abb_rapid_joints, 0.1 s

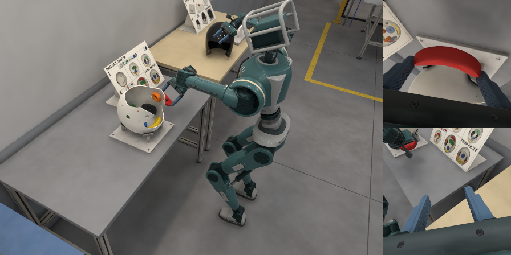R joints 84 94 -77 96 -42 63 -73, 452 -410 313, 50 67 -55, 85 -48 20, 57. L joints 91 1 -117 76 63 -98 -26, 541 90 114, 40 62 -68, -91 35 -22, 103. Torso joints 349. Base. Camera -186 1269 1151, 31 -67 -68, -89 -46 4
T_ROB_R: MoveAbsJ [84.4,93.8,-77.1,95.8,-42.3,63.1,-73.2], vmax, fine, tool0;
T_ROB_R: g_MoveTo 57.5;
T_ROB_L: MoveAbsJ [91.1,1.0,-116.7,76.4,63.3,-97.9,-26.2], vmax, fine, tool0;
T_ROB_L: g_MoveTo 102.9;
Set_torso [349.4];
Set_base [0.0,0.0,0.0];

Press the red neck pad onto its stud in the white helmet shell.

T_ROB_R: MoveAbsJ [84.4,93.8,-77.1,95.8,-42.4,63.0,-73.1], vmax, fine, tool0;
T_ROB_L: MoveAbsJ [93.4,4.8,-112.7,80.4,64.4,-98.4,-19.6], vmax, fine, tool0;
T_ROB_L: g_MoveTo 92.9;
